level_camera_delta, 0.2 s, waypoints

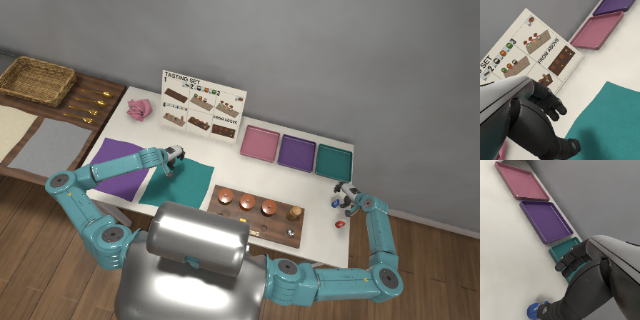R 557 1090 390, -1 100 0, -14 0 99, 55, tips 15 12 125, 21 82 125, 4 83 125. L -179 1069 524, 0 100 0, -50 0 -87, 41, tips 15 -19 124, 21 -74 125, 4 -75 125. Base. Camera 2051, 9 89 46, 100 -10 0

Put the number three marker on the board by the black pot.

R532519509500505499500t500499500i500499500m500500501 L500500500500500500499t500500500i500499500m500500500
